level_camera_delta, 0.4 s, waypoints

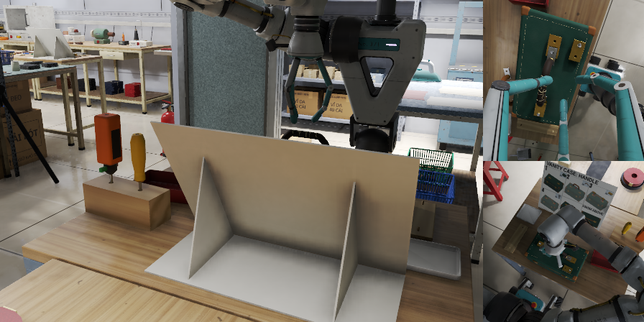R 150 248 1067, 0 100 0, 64 0 77, 47, tips 0 -29 199, 26 15 199, -26 15 199. Camera 1222, 0 32 95, 100 -1 0

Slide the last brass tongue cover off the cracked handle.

R531498470500442500501t500500500i501500500m500500500
